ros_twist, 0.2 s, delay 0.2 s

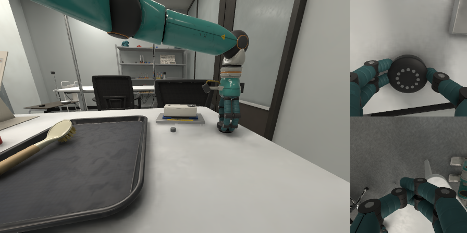R 427 -278 926, 16 3 -99, -99 1 -16, 0, tips 0 2 142, 12 -4 143, -12 -4 143. L 612 50 776, 0 0 -100, 93 36 0, 45, tips 0 31 145, 12 -30 147, -12 -32 146. Base. Head 24 17. Camera 177 38 925, 87 39 -30, 41 -91 0

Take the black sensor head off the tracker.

right_twist: {linear: {x: 0.000, y: 0.000, z: 0.000}, angular: {x: 0.00, y: 0.00, z: 0.00}}
right_gripper: {position: 0.000}
right_thumb: {thumb_x: 0.000, thumb_y: -0.022, thumb_z: 0.008}
right_index: {index_x: 0.000, index_y: 0.016, index_z: 0.004}
right_middle: {middle_x: 0.000, middle_y: 0.017, middle_z: 0.007}
left_twist: {linear: {x: 0.000, y: 0.000, z: 0.000}, angular: {x: 0.00, y: 0.00, z: 0.00}}
left_gripper: {position: 0.054}
left_thumb: {thumb_x: 0.000, thumb_y: 0.018, thumb_z: 0.001}
left_index: {index_x: 0.000, index_y: -0.019, index_z: 0.000}
left_middle: {middle_x: 0.000, middle_y: -0.022, middle_z: 0.000}
cmd_vel: {linear: {x: 0.000, y: 0.000}, angular: {z: 0.00}}
head: {pan: 0.00, tilt: 0.00}
